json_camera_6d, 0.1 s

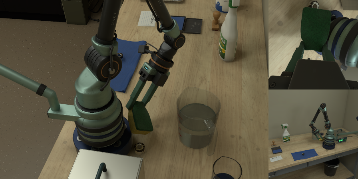R 5 49 1025, -46 82 34, -72 -12 -68, 39. Camera 825, -7 -73 -69
{"arm": {"position": [0.005, 0.049, 1.025], "rotation": [0.521, 0.556, -0.648, -0.719, -0.123, -0.684], "gripper": 0.039}}

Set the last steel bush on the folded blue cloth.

{"arm": {"position": [0.011, 0.056, 1.018], "rotation": [0.437, 0.591, -0.678, -0.756, -0.168, -0.633], "gripper": 0.037}}
